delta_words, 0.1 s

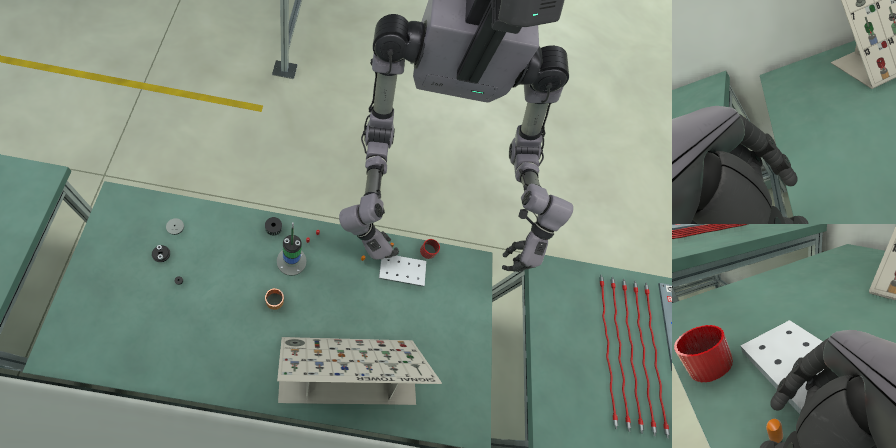R 335 1421 565, 50 80 34, 44 11 -89, 15, tips 15 26 124, 22 67 125, 5 44 75, -11 40 66, -27 38 59. L 678 1293 474, -30 95 5, 6 -4 100, 14, tips 15 -26 125, 22 -67 126, 5 -43 74, -11 -40 66, -27 -37 59. Base. Camera 1452, 9 91 41, 99 -10 0

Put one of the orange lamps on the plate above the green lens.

R down 6 away 1 tipaway 0 close 1t500501500i500500500m500500500r500500500l500500500 L left 1 near 1 tipaway 0 open 1t500500500i500500500m500500500r500500500l500500500 B500500500
